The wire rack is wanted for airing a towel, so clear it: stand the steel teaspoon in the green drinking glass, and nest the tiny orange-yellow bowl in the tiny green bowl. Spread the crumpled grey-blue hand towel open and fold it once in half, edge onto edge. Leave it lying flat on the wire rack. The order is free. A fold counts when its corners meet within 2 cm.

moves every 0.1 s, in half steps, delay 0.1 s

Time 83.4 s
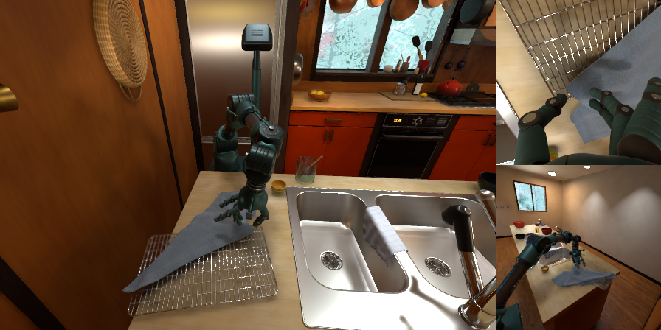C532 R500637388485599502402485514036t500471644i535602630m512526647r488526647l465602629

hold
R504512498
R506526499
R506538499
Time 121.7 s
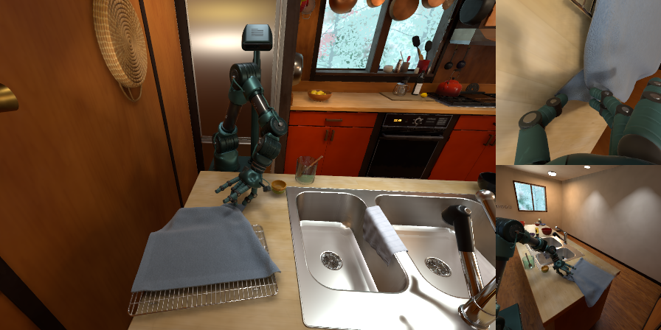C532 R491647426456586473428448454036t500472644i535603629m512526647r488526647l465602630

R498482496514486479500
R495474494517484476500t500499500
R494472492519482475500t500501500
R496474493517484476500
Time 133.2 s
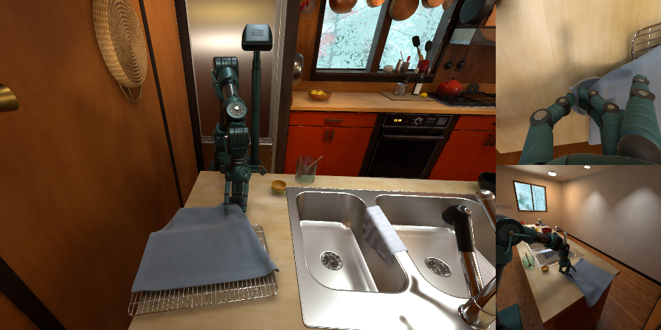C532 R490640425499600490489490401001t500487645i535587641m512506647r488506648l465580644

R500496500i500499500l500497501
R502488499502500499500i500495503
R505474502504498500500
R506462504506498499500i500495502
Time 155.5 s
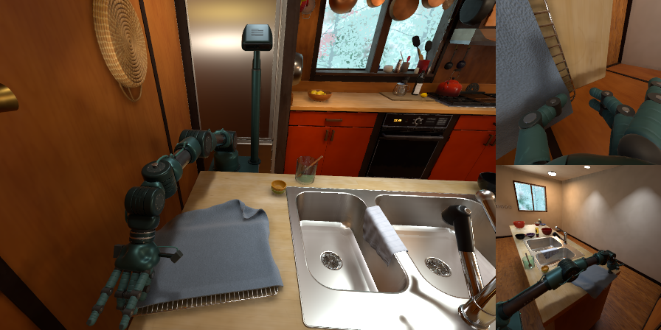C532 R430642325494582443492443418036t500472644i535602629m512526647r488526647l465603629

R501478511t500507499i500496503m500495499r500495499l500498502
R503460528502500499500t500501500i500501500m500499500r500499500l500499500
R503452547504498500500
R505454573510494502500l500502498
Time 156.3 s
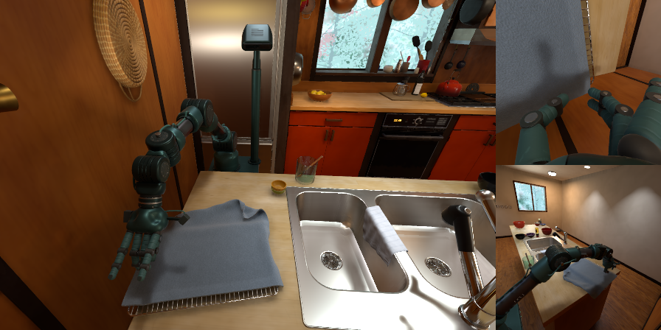C532 R432631352496588453499453412031t500474644i535603629m512524647r488523646l465598633

R508500619521490501500
R508500619521488501500
R508500619522488500500
R508506616522488500500
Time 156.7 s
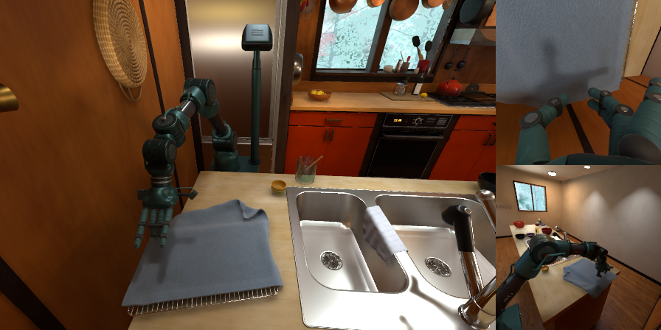C532 R434631377498594465507465406031t500474644i535603629m512524647r488523646l465598633

R509514614520488499500
R508532606519490497500l500504496
R506548598517490498500
R505562582514492497500
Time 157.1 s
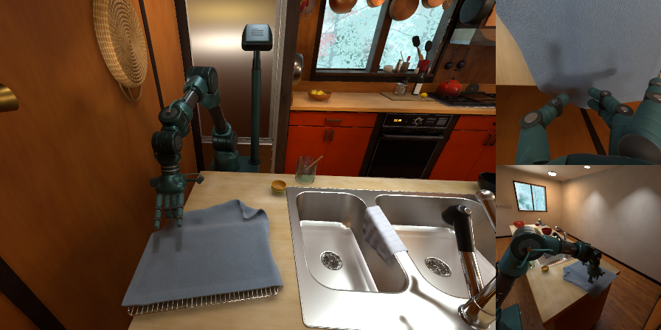C532 R436637400501597477514477404031t500474644i535603629m512524647r488523646l465598633

R505566564513494498500
R503556541508496498500l500504496
R501542524506498499500
R500526509
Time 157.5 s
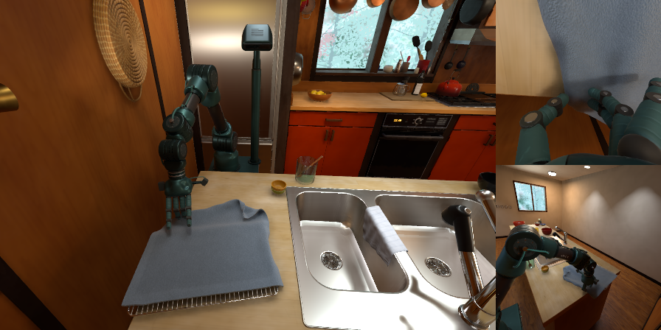C532 R436649410503598483517482403031t500474644i535603629m512524647r488523646l465598633

R501514502
R500506500l500506494
hold
Rl500504496
Rl500504496
Rt500498501
Rr500501500l500504496
Rt500499501m500499500r500499500
Rt500504500m500496500r500496500
Rm500495500r500495500
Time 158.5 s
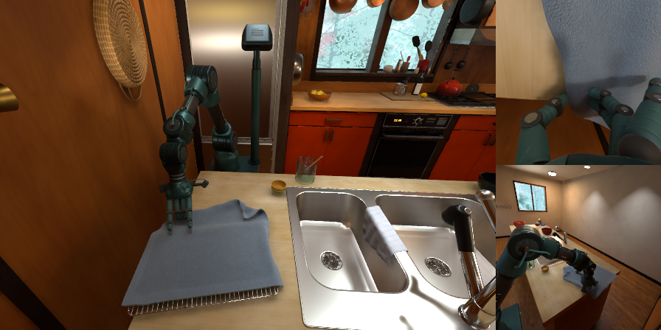C532 R436650410503599484517483403030t500475644i535603629m512523647r488523646l465598633

Rt500505500m500495500r500495500
Rm500495500r500495500
Rt500504500m500495500r500495500
Rt500504500m500494500r500495500
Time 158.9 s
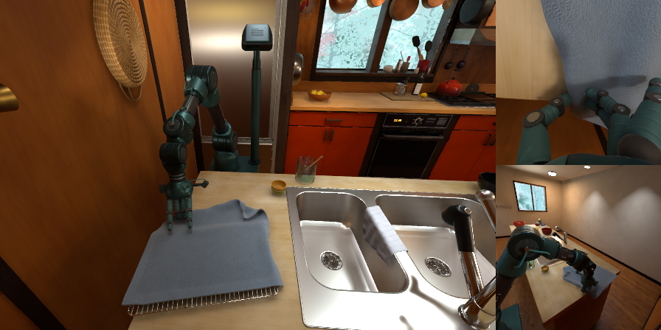C532 R436650410503599483517483403022t500479644i535603629m512519647r488518647l465598633

Rt500504500m500494500r500495500
Rt500504500m500494499r500495500
Rt500505500m500493499r500494500
R500504500500500500500m500493499r500494499
Rt500505500m500493499r500493499
Rt500503500m500493499r500493499
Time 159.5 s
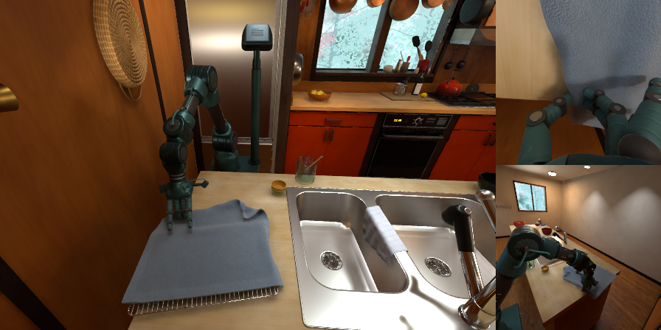C532 R436650410503598483517482403013t500482645i535603629m512514648r488513647l465598633

Rt500503499m500496498r500498499
Rt500508497i500497503m500492497r500494498l500503497
Rt500513495i500494505m500488495r500490496l500499500
Rt500515494i500494505m500487495r500488496l500496503
R499502503i500494505l500496503
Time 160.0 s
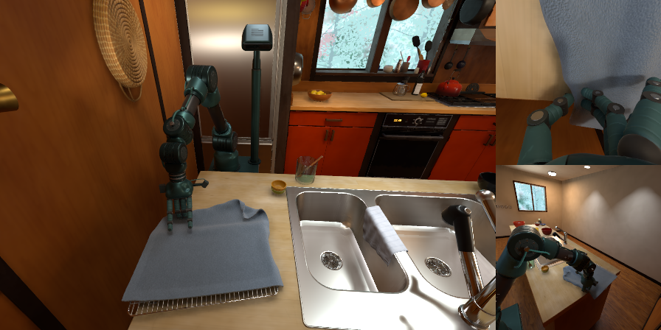C532 R436650410503598483517482403007t500485644i535598633m512511647r488510646l465594636

R499500503i500494505r500490496l500497502
R500492500i500494505l500498501
R501480497i500493505
R500466496l500501499
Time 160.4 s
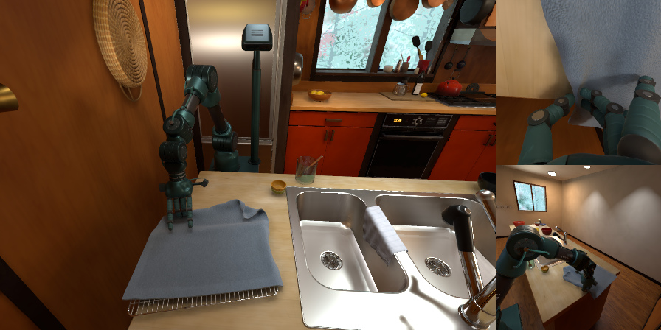C532 R436648410503599483517483403006t500486644i535592638m512509646r488510646l465586642

R499456494
R498460492i500498501
R499474494i500498501
R501486497i500497501
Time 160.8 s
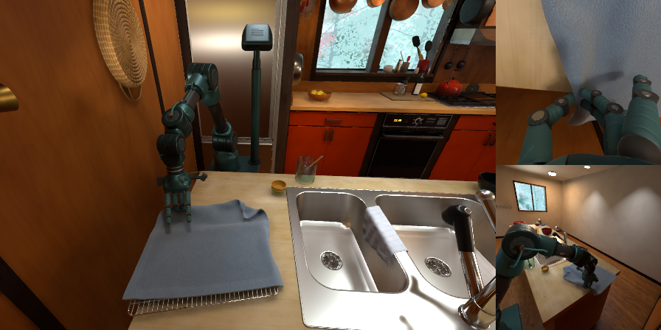C532 R436640409503599483517483403006t500486644i535588641m512509646r488510646l465584643

R500494500i500497502
Ri500496502
Ri500495502
Ri500498501
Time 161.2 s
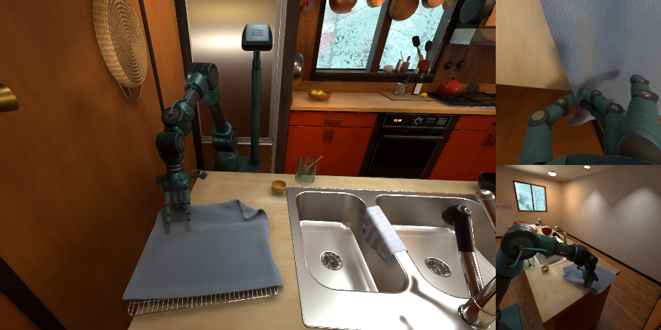C532 R436640409503599483517483403006t500486644i535582644m512509646r488510646l465584643

Ri500497501
R502494495i500496502
R503488487499500503500i500497501
R503474474500500504500i500497501
R506460462501500506500
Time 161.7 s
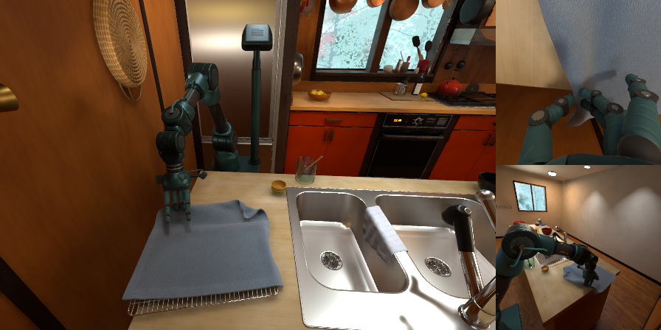C532 R436637406501599483517483403006t500486644i535578645m512509646r488510646l465584643

R508450449498502505500
R509444442496502506500
R508444436494502505500
R510448430492502502500
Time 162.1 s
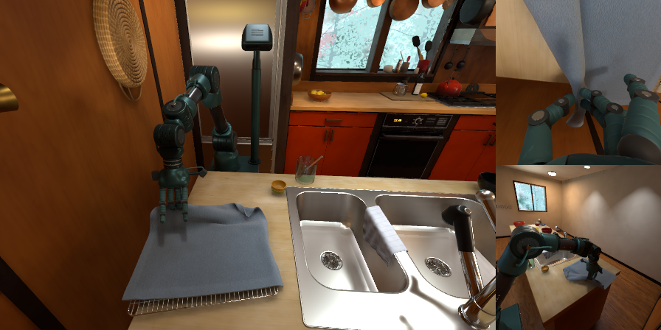C532 R438626394497598481517482403006t500486644i535577645m512509646r488510646l465584643

R508456431489504501500
R508464436489504501500
R510472448491502500500
R506484463494502501500
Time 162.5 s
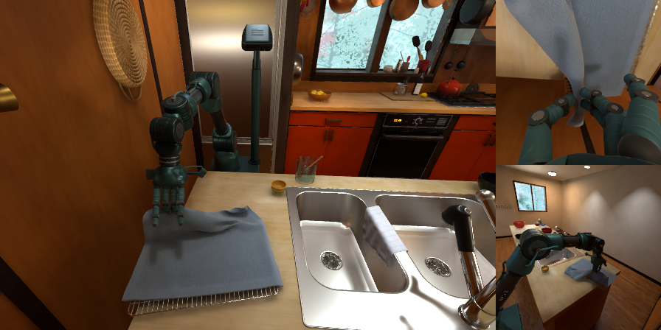C532 R440618381497597475515476404006t500486644i535577645m512509646r488510646l465584643

R503490479
R500496491497500499500
R499498498497500499500
R498500501
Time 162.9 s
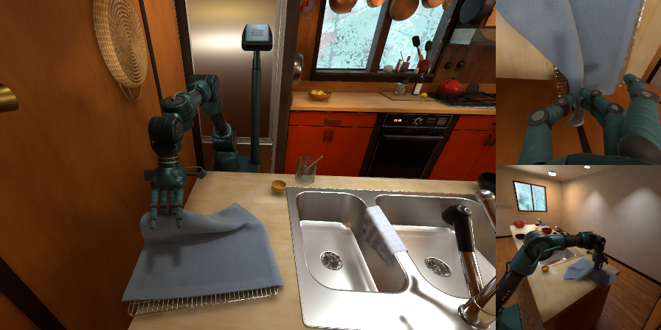C532 R440616378497596473514473405006t500486644i535577645m512509646r488510646l465584643

hold
hold
hold
hold
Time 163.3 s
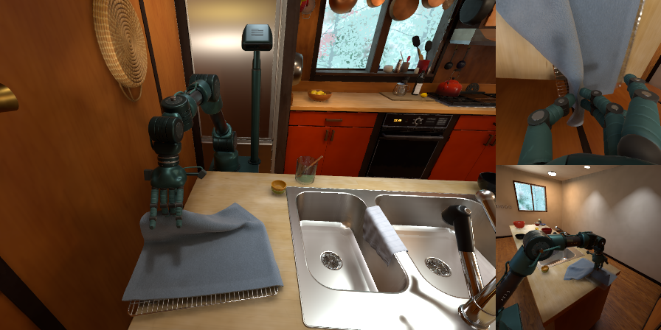C532 R440616379496596472514473405006t500486644i535577645m512509646r488510646l465584643

hold
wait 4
R501506493
R502512481498500501500
R504524467496500500500
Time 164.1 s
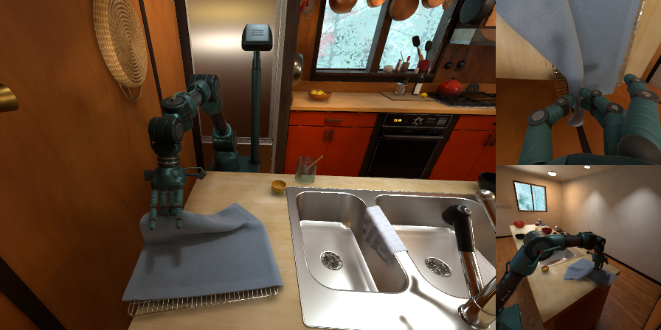C532 R441618377496596472514473405006t500486644i535577645m512509646r488510646l465584643

R506532457
R506544450496500500500
R508550445494500501500
R506552445491500500500
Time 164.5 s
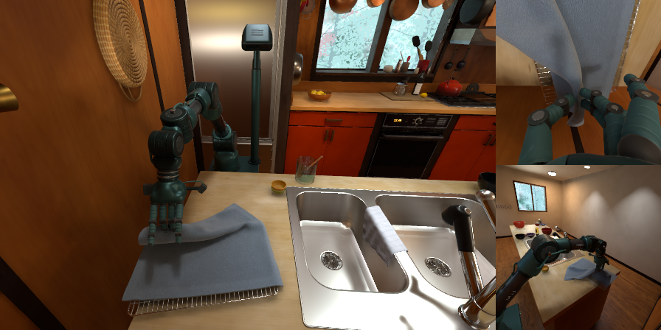C532 R442626367496595469514470406006t500486644i535577645m512509646r488510646l465584643

R506554445
R505554451494500501500
R506554453496500500500
R504544462496500500500
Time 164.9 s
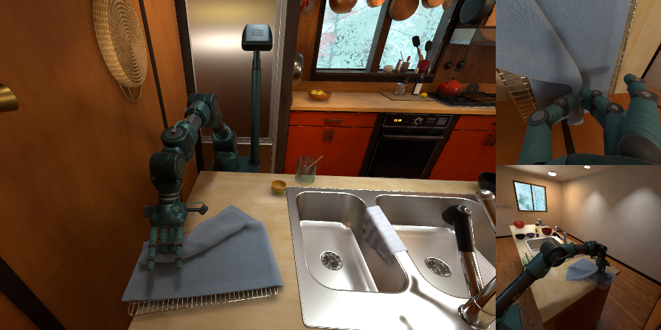C532 R443637356496594466514466407006t500486644i535577645m512509646r488510646l465584643

R502536472
R501522484
R501516493
R501508497
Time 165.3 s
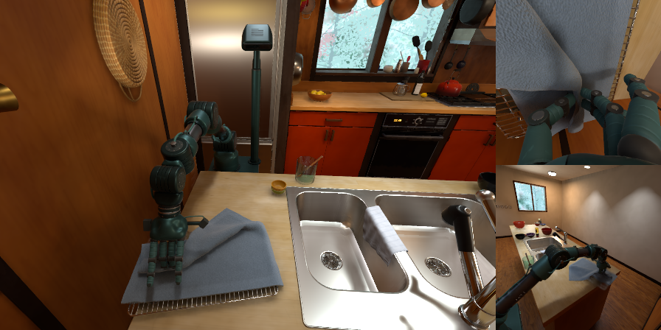C532 R443642352496593464515465407006t500486643i535577645m512510647r488510646l465584643

hold
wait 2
R501498497t500510496i500503499m500491496r500491496l500506496
R500494496t500505498i500512494m500496498r500496498l500507496
R500494496t500497501i500518490m500505500r500505500l500513491
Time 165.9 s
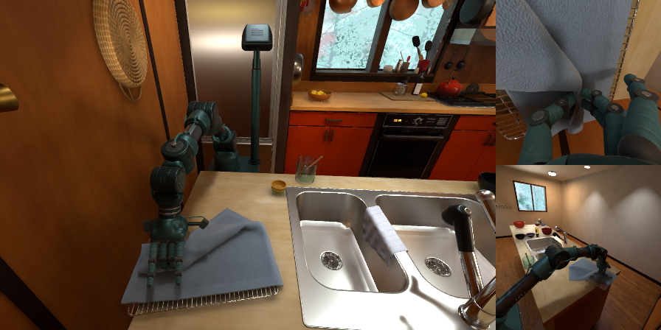C532 R444642352496593464515465407006t500486643i535579645m512510647r488510646l465585643

Rt500491501i500521486m500510500r500510500l500517487
Rt500489501i500513491m500511500r500511500l500512490
Rt500489501i500509493r500509500l500507494
Rt500493500m500503500r500503500l500503497
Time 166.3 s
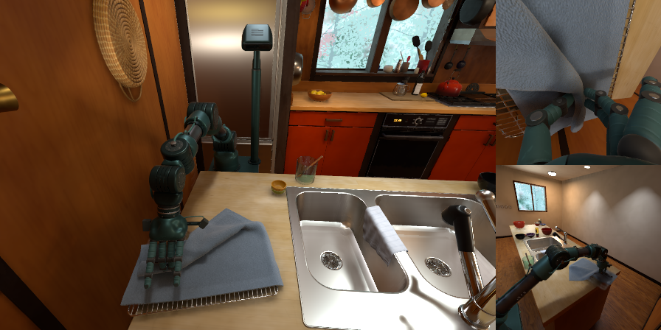C532 R444641351496593464515465407022t500480644i535600632m512520647r488520647l465600631

Rt500498500
hold
Rt500501500r500499500
hold
hold
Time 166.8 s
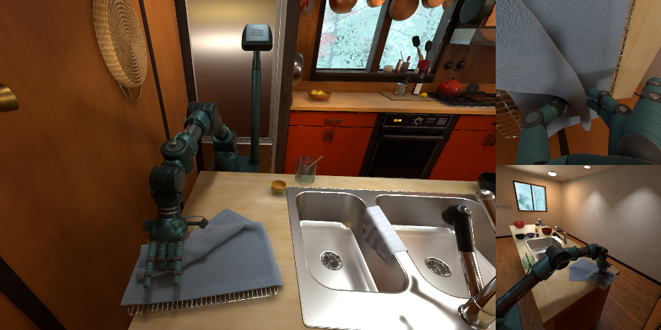C532 R444641351496593464515465407027t500476644i535602630m512521647r488522647l465602629

hold
R500488500t500498500m500502500r500502500
R502474499
R503454501500498500500m500502500r500502500
R507444510503494501500
R516442532505488502500
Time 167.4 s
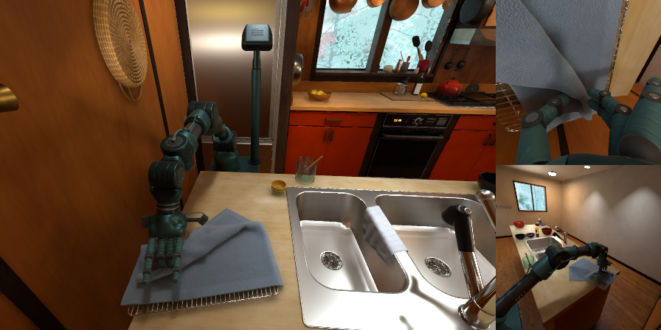C532 R444634352497593465515465407031t500475645i535602630m512523647r488523647l465602629

R530452556508480503500
R543470582511472504500
R550486596513468505500
R551494604513466505500
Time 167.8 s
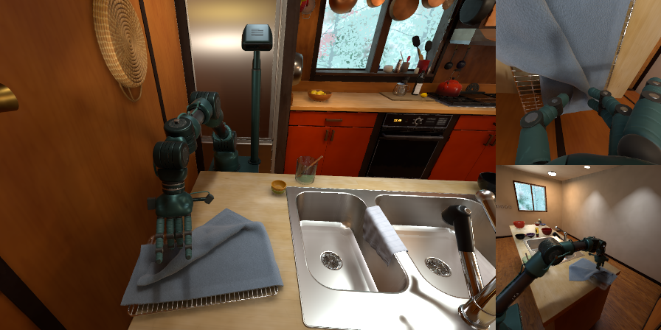C532 R451626365499595470531472409031t500474645i535602630m512524647r488524647l465602629

R550498605515466504500
R551498607517464503500
R551504604516464501500
R549516599513468500500
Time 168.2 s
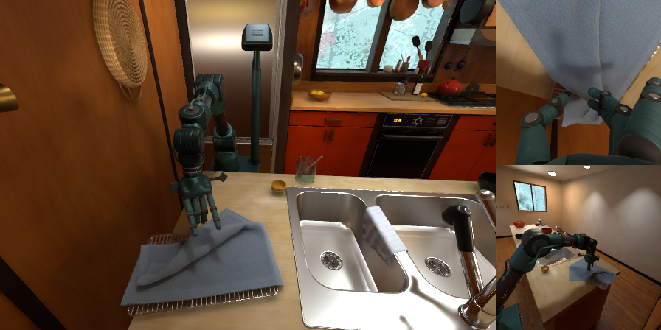C532 R461626387503598480554481418031t500474645i535602630m512524647r488524647l465602629

R546534593513470500500
R543558582512472501500
R536574574511476499500
R530578561508480498500
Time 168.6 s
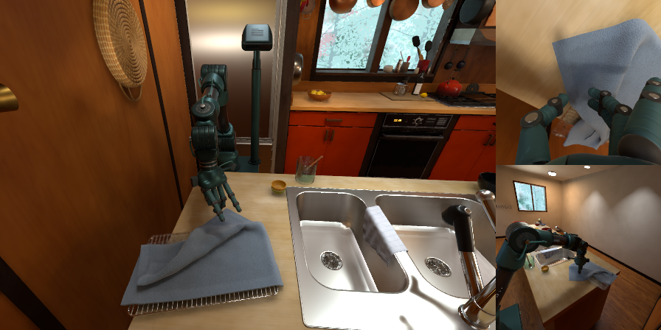C532 R471635406506599488570488430031t500474645i535602630m512524647r488524647l465602629

R525572550508482498500
R517558534506488499500
R510542520502494499500
R504524509500498500500
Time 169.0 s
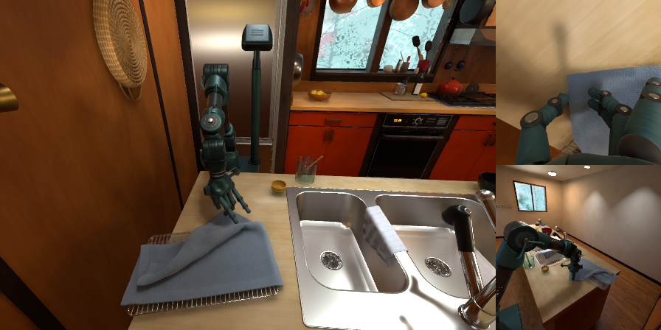C532 R475648415507600494577490437031t500474645i535602630m512524647r488524647l465602629

R502512504
hold
Rt500499500
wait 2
Rt500503500m500496500r500496500
Rt500504500m500495500r500495500
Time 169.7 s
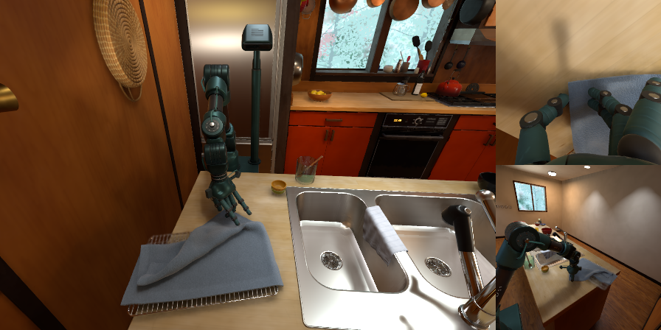C532 R476650416507600494578491438031t500475644i535602630m512523647r488523647l465602629

Rm500495500r500495500
R502504499t500504500m500495500r500495500
Rt500504500m500495500r500495500
Rt500504500m500494500r500495500
Rm500494500r500495500
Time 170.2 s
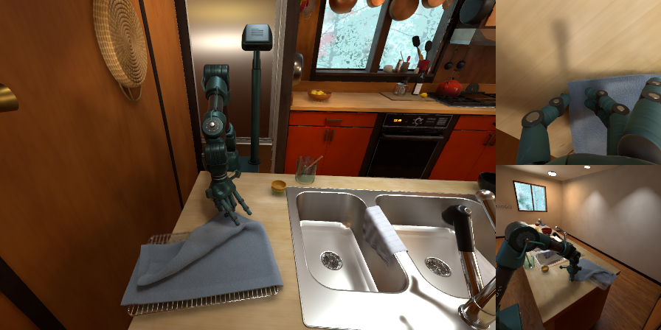C532 R476651416507600494578491438020t500478644i535602630m512516647r488516647l465602629

Rt500504501m500494500r500494500
Rt500504501m500494500r500494500
Rt500505500m500494499r500494499
Rt500506499m500493499r500493499
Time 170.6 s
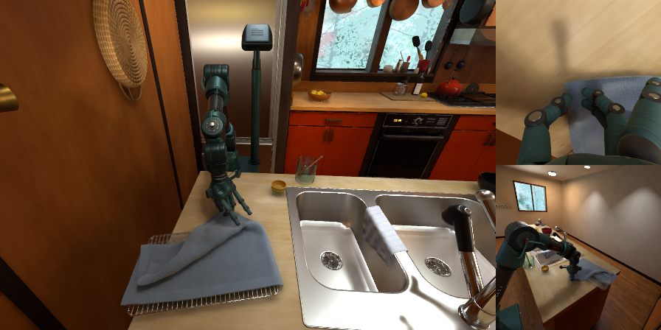C532 R476650416507600494578490438013t500480645i535602630m512512647r488512647l465602629

Rt500507499m500493499
Rt500502500r500494500
Rt500501499m500500499r500494499
Rt500503499m500499500r500497499
Rt500509497i500499500m500495498r500494497l500498502
Rt500513495i500496503m500491497r500491496l500494505
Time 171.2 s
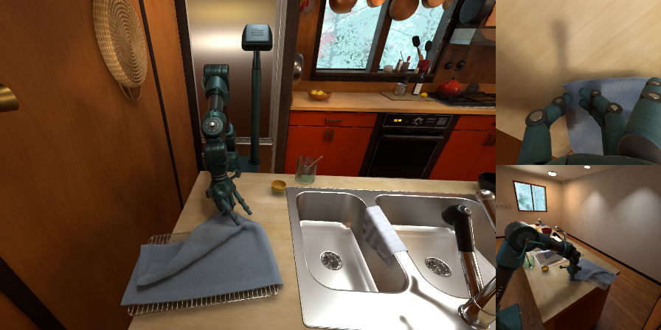C532 R476650416507600494578490438008t500482645i535601630m512508646r488508647l465602629

Rt500516494i500493505m500489496r500489495
R497502499i500494505l500494505
R498496501t500511496i500496503l500494505
R502482499i500498501l500493505
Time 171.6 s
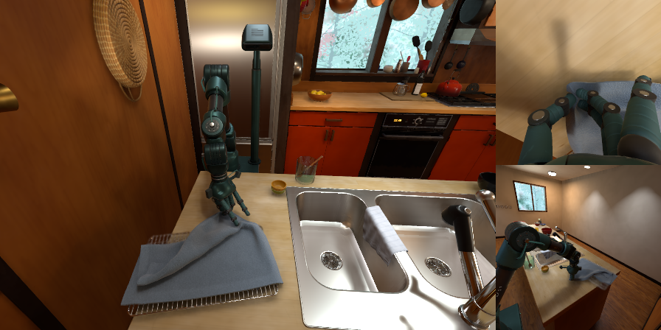C532 R476650416507600494578490438000t500487643i535591639m512504645r488505646l465595635

R504464496i500498501l500493505
R505454493i500498501l500493504
R506458495i500495503r500492497l500493504
R505470497i500495503l500494503
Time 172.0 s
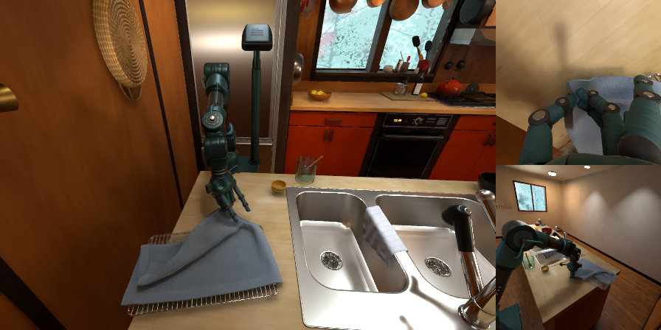C532 R477642415507600494578490438000t500488643i535588640m512504645r488505646l465586641

R502486499l500494503
Ri500497502l500495503
Rt500510496l500495502
hold
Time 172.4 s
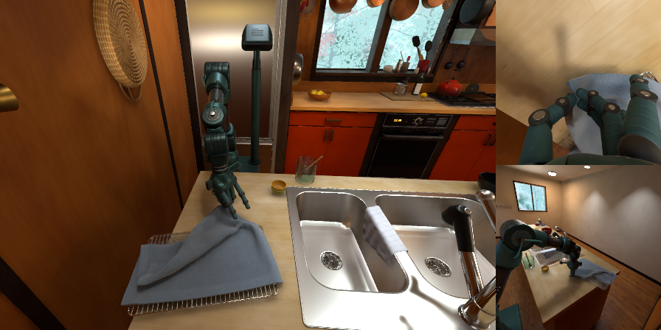C532 R477640415507600494578490438000t500487643i535584643m512504645r488504646l465580644

R504496500500502500500i500500499
R513488498501504502500i500501499l500499500
R528476497501510502500i500500499m500492497
R542462495500516504500i500497501
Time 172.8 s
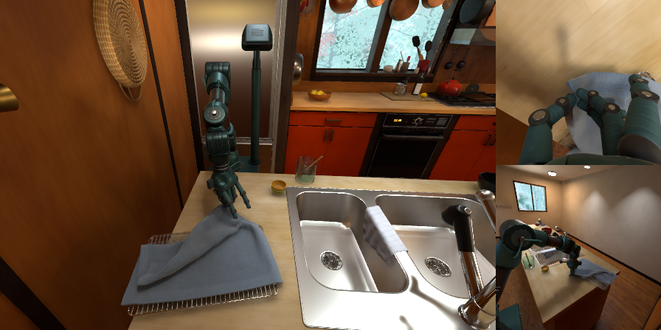C532 R480638414506600494575491435000t500487644i535583643m512504645r488504646l465577645

R556450492500522504500i500496502
R568440484500526504500t500511495i500495502r500492496
R573434477499530503500
R573436468498532501500
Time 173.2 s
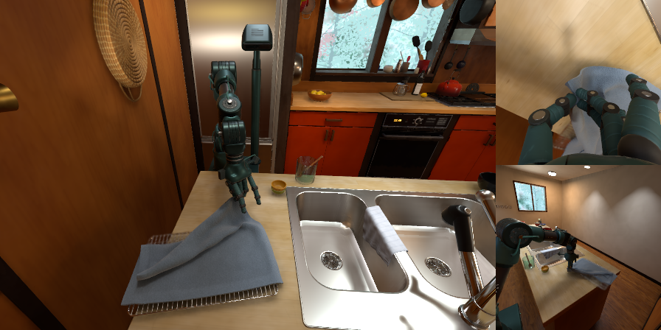C532 R493626411502600493563493422000t500487644i535578645m512503645r488504646l465577645

R571440458498532496500
R567446447496532496500
R559454435492532493500
R555464426489532492500
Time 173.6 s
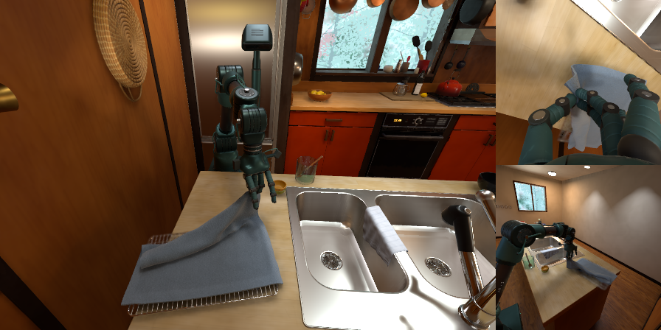C532 R507614401503599489542489410000t500487643i535577645m512503645r488504646l465577645

R542480419489530492500
R537496413489526492500
R528514408487522491500
R521530407487518491500
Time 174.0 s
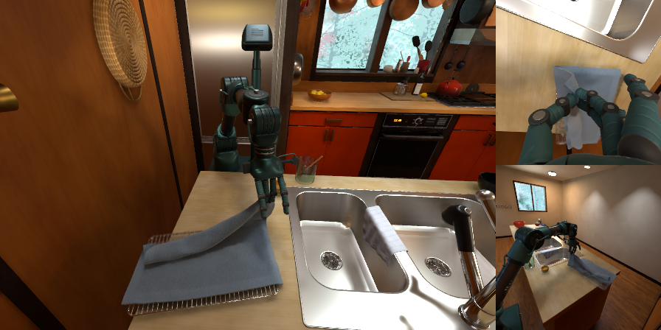C532 R515613383506598481523480405000t500488643i535577645m512503645r488504646l465577645

R513544409488514493500
R509554415488512495500
R507560423487508495500
R502564432487504495500
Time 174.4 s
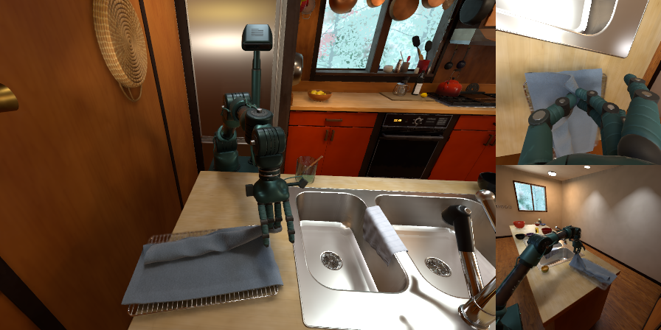C532 R518623365508596472514471405000t500488643i535577645m512503645r488504646l465577645

R500558446489502496500
R499552458492502497500
R499540471493500499500
R497528481
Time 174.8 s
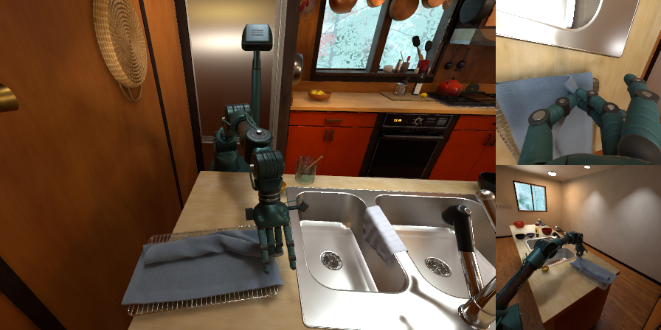C532 R518634355509594467512466407000t500488643i535577645m512503645r488504646l465577645

R499516489
hold
hold
hold
R499506498
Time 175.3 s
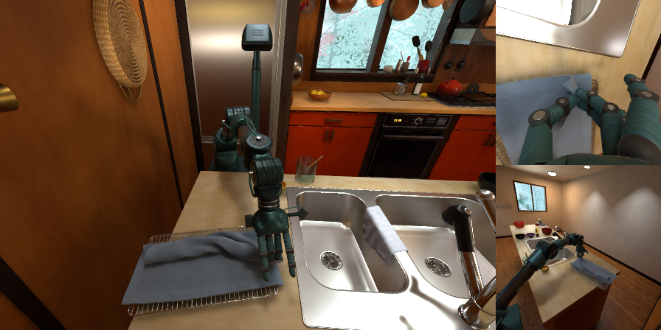C532 R518636354509594466513465407000t500488643i535577645m512503645r488504646l465577645

R498514496
R497524495
R499528494
R499526494
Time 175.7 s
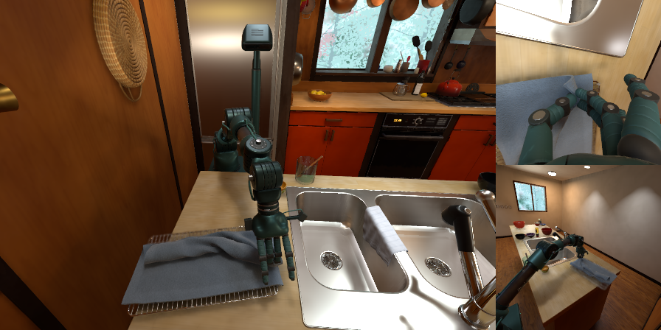C532 R517640353509594466513465407000t500488643i535577645m512503645r488504646l465577645

R500518496
R499510498
hold
hold
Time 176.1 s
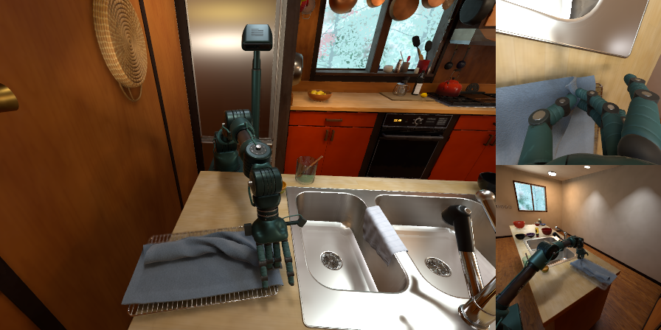C532 R517643352509593466513465407000t500488643i535577645m512503645r488504646l465577645

hold
Rt500510496i500501500
Rt500506497i500507497m500499498r500497498l500507497
Rt500497500i500517491m500509501r500508500l500514493
Rt500491501i500518489m500516501r500515501l500518489
Rt500489501i500517488m500516501r500515501
Rt500491501m500511501l500512491
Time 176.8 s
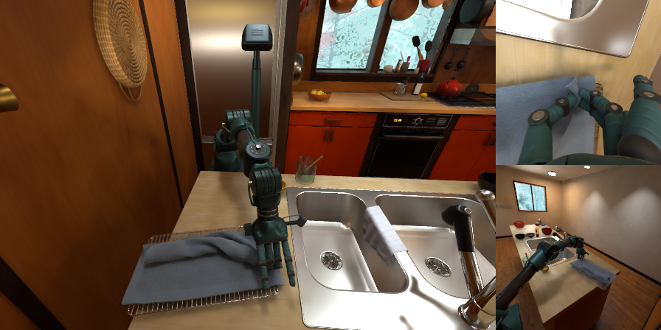C532 R517643352509593466513465407011t500485643i535594636m512513646r488513646l465592637

Ri500507494m500505500r500504500l500507495
Rm500501500l500505496
R499500498l500503498
R501500493497500499500
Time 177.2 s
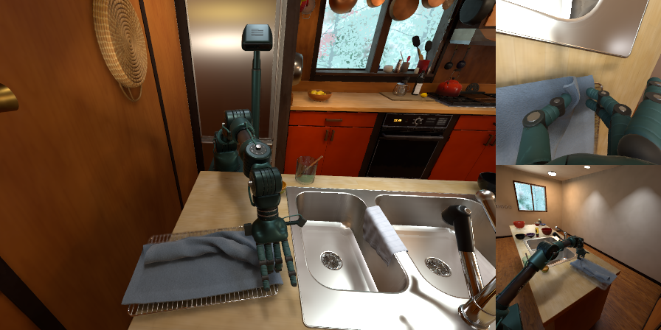C532 R517643352509593466513465407024t500478644i535602629m512520646r488520646l465601630

R500500487496500500500
R502498477493500499500
R503496465492500497500
R504496458489500496500
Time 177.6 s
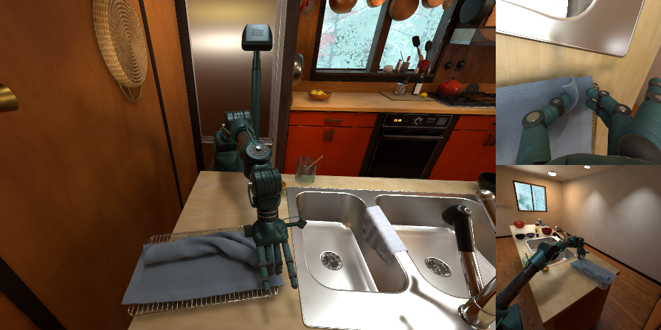C532 R517642349510592462512461409025t500478644i535603629m512520646r488520646l465603629

R505496455487500497500t500497500m500502500r500503500
R503486456487500497500t500496500m500504500r500504500
R496476460488502499500
R482456469
